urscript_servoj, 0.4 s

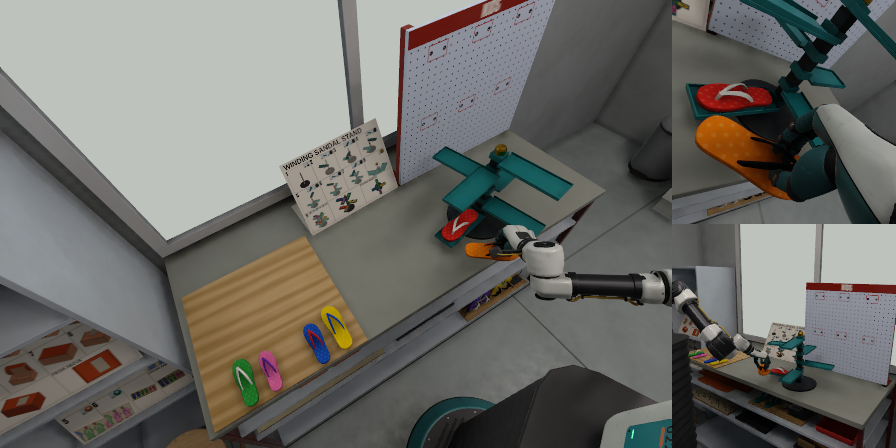R joints -36 48 116 -11 -70 100, 290 -495 137, 14 -13 -98, 46 -87 18, 12, tips 15 31 124, 23 61 125, 6 56 124, -10 43 56, -22 42 50. Torso joints 460. Base. Camera 309 176 1025, 43 -44 -79, -81 -57 -12
servoj([-0.6269, 0.8397, 2.0220, -0.1959, -1.2249, 1.7378])
rq_move(222)
set_thumb([0.015, 0.031, 0.124])
set_index([0.023, 0.061, 0.125])
set_middle([0.006, 0.056, 0.124])
set_ring([-0.010, 0.043, 0.056])
set_little([-0.022, 0.042, 0.050])
set_torso([0.460])
set_base([0.000, 0.000, 0.0000])

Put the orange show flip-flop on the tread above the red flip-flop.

servoj([-0.3093, 0.6101, 1.8903, -0.3001, -1.5807, 1.7501])
rq_move(255)
set_thumb([0.018, 0.043, 0.121])
set_index([0.022, 0.051, 0.122])
set_middle([0.006, 0.055, 0.124])
set_ring([-0.011, 0.044, 0.055])
set_base([0.000, 0.000, -0.0006])
